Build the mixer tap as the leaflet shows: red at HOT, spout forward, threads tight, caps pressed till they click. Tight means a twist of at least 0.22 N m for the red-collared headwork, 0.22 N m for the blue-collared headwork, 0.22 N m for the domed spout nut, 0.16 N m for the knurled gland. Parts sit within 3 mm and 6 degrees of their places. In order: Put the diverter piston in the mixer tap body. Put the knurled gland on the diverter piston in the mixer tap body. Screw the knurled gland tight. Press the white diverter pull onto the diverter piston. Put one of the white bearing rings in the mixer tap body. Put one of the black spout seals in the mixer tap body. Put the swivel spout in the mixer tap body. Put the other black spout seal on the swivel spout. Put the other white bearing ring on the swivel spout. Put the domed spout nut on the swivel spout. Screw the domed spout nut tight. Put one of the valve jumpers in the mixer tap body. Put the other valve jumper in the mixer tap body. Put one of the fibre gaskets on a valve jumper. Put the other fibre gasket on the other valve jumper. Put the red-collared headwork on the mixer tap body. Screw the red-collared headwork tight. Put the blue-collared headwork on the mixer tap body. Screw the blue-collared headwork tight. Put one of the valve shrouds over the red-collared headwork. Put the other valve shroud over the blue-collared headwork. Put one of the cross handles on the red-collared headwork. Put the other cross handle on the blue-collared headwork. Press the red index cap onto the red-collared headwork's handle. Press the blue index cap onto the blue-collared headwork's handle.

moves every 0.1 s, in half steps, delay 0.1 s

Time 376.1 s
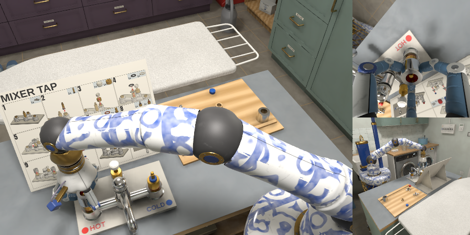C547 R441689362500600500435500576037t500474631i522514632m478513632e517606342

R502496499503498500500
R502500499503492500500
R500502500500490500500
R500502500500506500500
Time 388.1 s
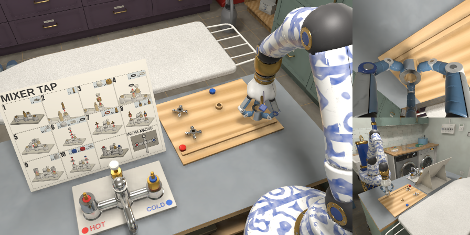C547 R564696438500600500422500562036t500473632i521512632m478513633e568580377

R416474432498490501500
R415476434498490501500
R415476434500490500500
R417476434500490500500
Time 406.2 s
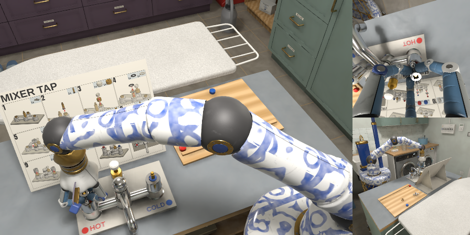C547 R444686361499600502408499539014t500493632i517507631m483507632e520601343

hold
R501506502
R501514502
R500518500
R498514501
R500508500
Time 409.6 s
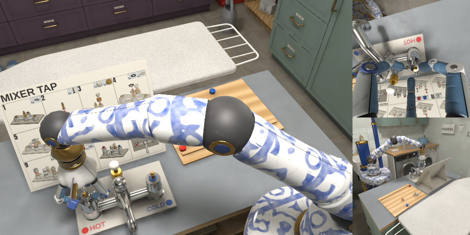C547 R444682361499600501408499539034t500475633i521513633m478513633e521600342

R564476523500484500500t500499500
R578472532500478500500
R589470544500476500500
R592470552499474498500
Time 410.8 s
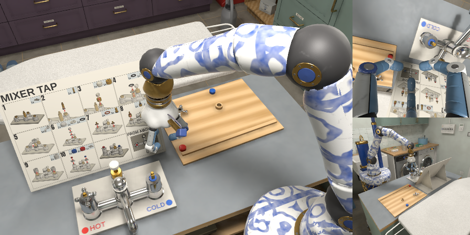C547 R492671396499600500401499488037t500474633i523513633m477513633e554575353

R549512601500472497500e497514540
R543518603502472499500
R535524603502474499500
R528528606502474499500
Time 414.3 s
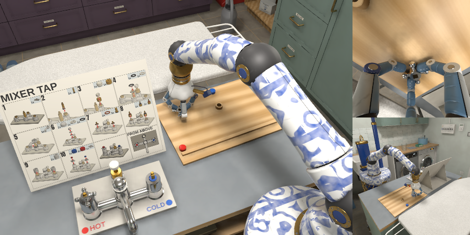C547 R505709457501600500421501439025t500480633i518510633m482510633e546612396

Rt500504500
Rt500504499i500501499m500501499
Rt500504500
Rt500504500
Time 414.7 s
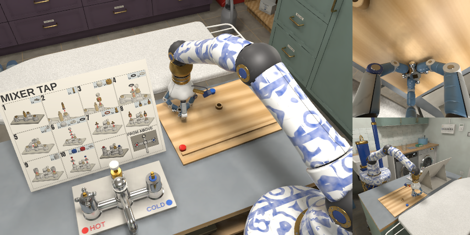C547 R505709457501600500421501439023t500485632i518511633m481511633e546612396

Rt500503500
Rt500504500
Rt500504500
Rt500504500
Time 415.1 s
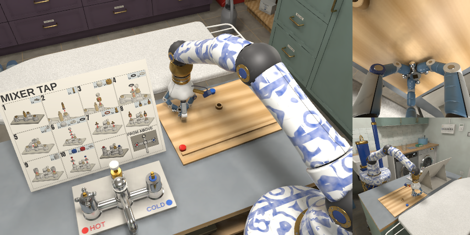C547 R505709457501600500421501439020t500489633i519511633m481511633e546612396

Rt500504500
Rt500500499i499499500m501499500
Rt500501498i495497498m505497498
Rt500503496i492495495m508495495
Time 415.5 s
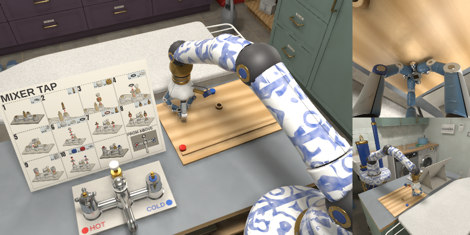C547 R505709457501600500421501439018t500492632i518511633m481511633e546612396

Rt500506496i491495494m509495494
Rt500505497
R502498499
R502496499
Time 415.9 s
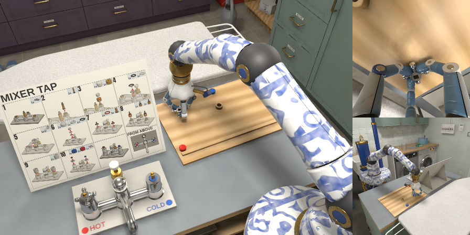C547 R505709457501600500421501439016t500493631i518510632m482509632e546612396

R500492500
R500488500
R500484500
R500478500
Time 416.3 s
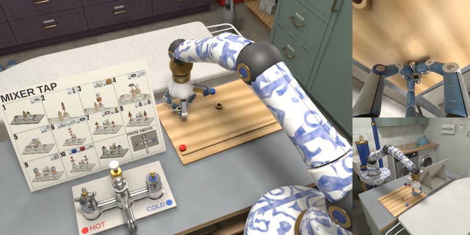C547 R505707457501600500421501439016t500493631i518509632m482509632e546611395

R500474500
R500476500
R500480500
R500486500
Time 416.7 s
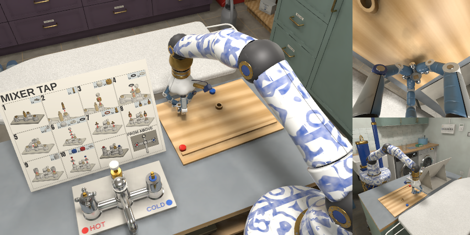C547 R505703457501600500421501439016t500493631i518509632m482509632e547609394

R502492499
hold
hold
hold
R505494484500498500500
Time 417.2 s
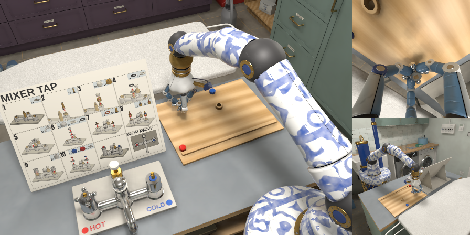C547 R505701456501600500421501439016t500493631i518509632m482509632e547608394

R514490465500494500500
R520482443500490500500e512442462
R523476426500488500500e516432451
R520470411500486500500e520430443
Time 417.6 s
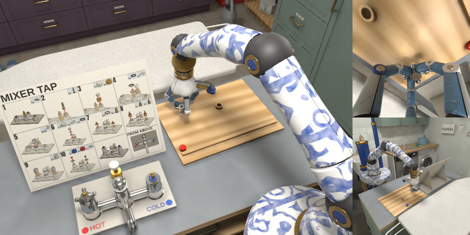C547 R508700450501600500423501436016t500493631i518509632m482509632e549601390

R514468403499484498500
R507468401497484500500
R501468400497484500500
R493466401499484498500
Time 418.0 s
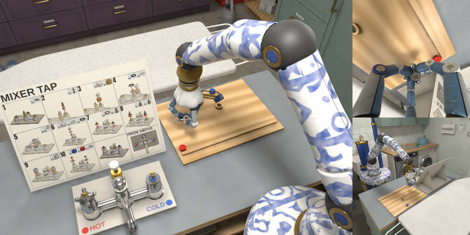C547 R510694431500600501430501428016t500493631i518509632m482509632e553587377

R483466401499484498500t500503498i491497494m510496494
R474468403497484500500
R469468404497484500500
R460470408499486498500
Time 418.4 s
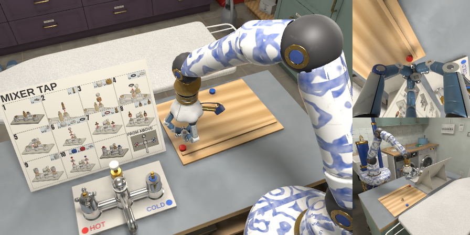C547 R507687410500600501439500421016t500493631i518509632m482509632e557578365

R452472411499486498500
R446474416497484500500
R442478421497484500500
R441486432498486501500
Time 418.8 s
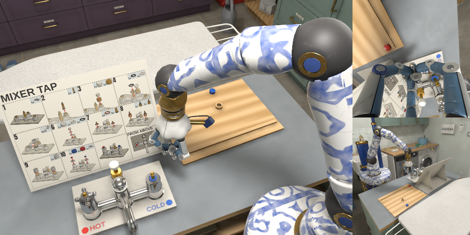C547 R498681392501600500448501415016t500493631i518509632m482509632e557575357

R444494444500488500500
R459504463500490500500
R472510478
R487508489498498501500
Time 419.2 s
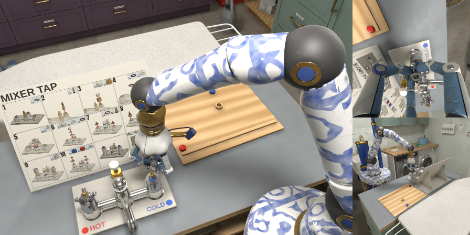C547 R486680380501600501456501410016t500493631i518509632m482509632e552577355

R496502498t500503499i490498495m510497494
hold
hold
hold
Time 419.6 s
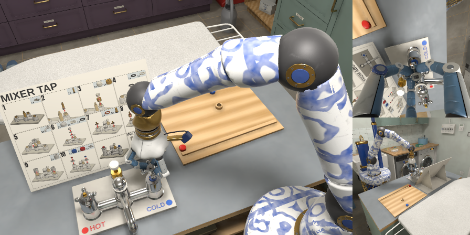C547 R485681379501600500457500410016t500493631i518510632m482510632e550578355

hold
hold
R502504499497498502500
R503508500494498505500
R501508502494498505500
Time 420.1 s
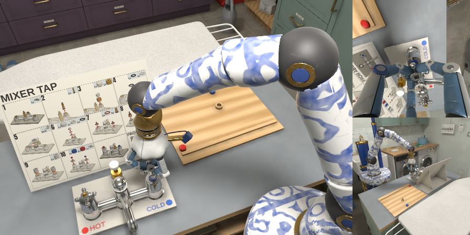C547 R485682379500600499457499410016t500494631i517510632m482510632e551578355

R501508502495498504500i490497494
R499506498
R499506498m511497493
R500508500
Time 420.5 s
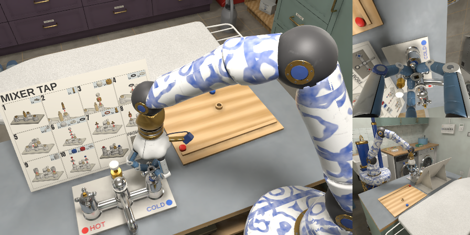C547 R485683379497600496459495409016t500494631i517510632m482510632e551578357

R500512500t500502499
R500514500
R500512500e492502496
R500506500
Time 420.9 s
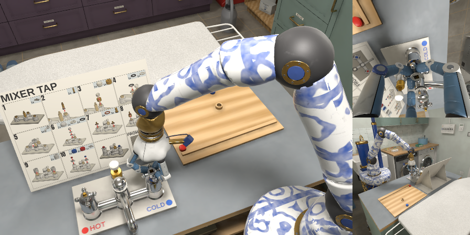C547 R485686379498600496458495409016t500493631i518510632m482510632e550579358

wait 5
Ri489498494
hold
hold
R500508500
R500516500
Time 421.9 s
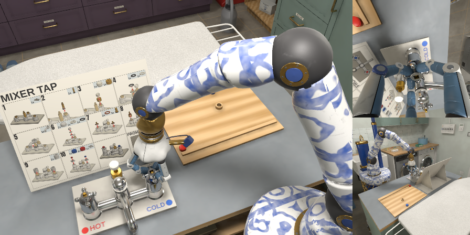C547 R485686379497600496459495409016t500493631i518510632m482510632e549579357

R500518500
R500514500
hold
hold
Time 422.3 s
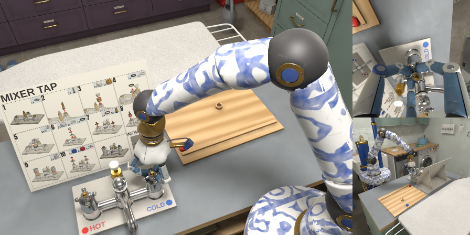C547 R485690379497600496459495409016t500493631i518510632m482510632e548580358

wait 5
R500502500t500501499i494499497m506498497
Rt500501500i499500500m501500500
Rt500499500i501500500m499500500
Rt500498500i502501500m498501500
Rt500497500m498502500
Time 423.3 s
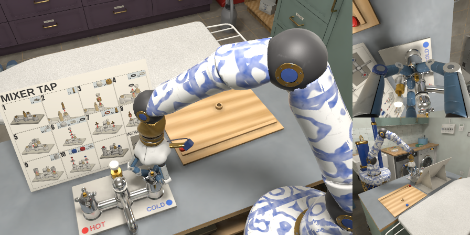C547 R485690379497600496459495409017t500493632i519510632m482510632e548580358

Rt500497500i502502500m497502500
Rt500487500i507505500m493504500
R500500500t500485501
Ri503502500m497502500
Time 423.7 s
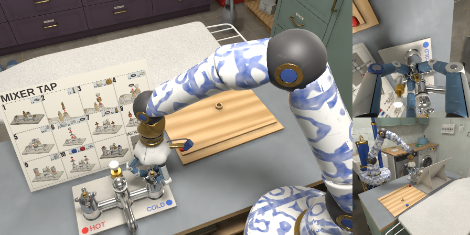C547 R485690379497600496459495409031t500484632i523513632m477513632e548580358

Ri499500501m501500501
R500496500i497498500m503499500
R502488499m503498500
R502480499i498499500m502499500
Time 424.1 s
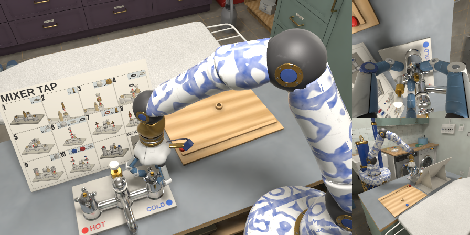C547 R485690379497600496459495409037t500475632i523513633m477513632e548580358

R500472500
R498470501
R500472500
R500480500
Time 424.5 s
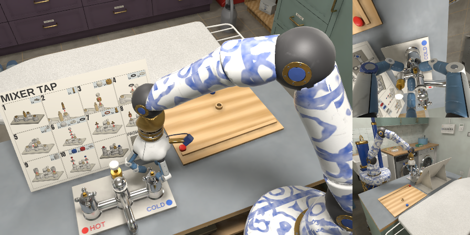C547 R485684379497600496459495409035t500475632i522513633m478513632e550578357

hold
hold
hold
R510502517500494500500t500499500
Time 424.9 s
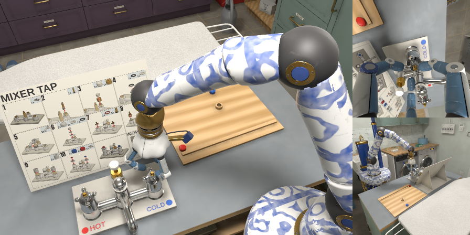C547 R485682379497600496459495409035t500475632i522513633m478513632e551578356

R520504535500490500500
R531506556502484499500m499500500
R539508571503478498500
R544512584504474499500
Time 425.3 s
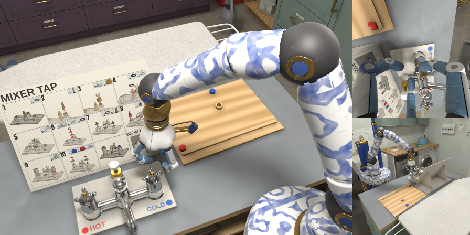C547 R489683387498600496467496406036t500474632i522513633m478513633e552578359

R549516591504474499500
R549524591503474498500
R547532585503474498500
R538546569504478499500
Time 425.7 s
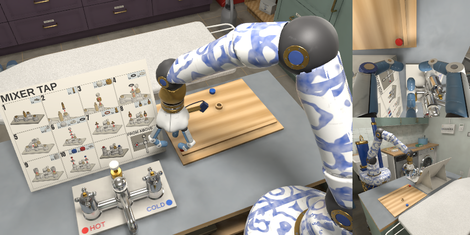C547 R500687405500600498485498401036t500474632i522513633m477513633e555580367

R528554552504482499500
R516550528504490499500
R507540512503494500500
R502522503
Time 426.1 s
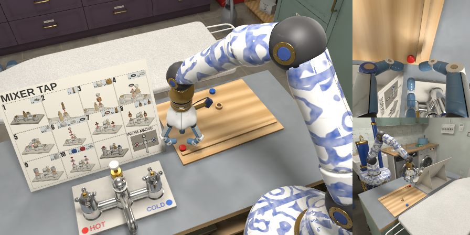C547 R505698415501600500496500400036t500474632i522513633m477513633e554585375

R500506500
hold
hold
hold
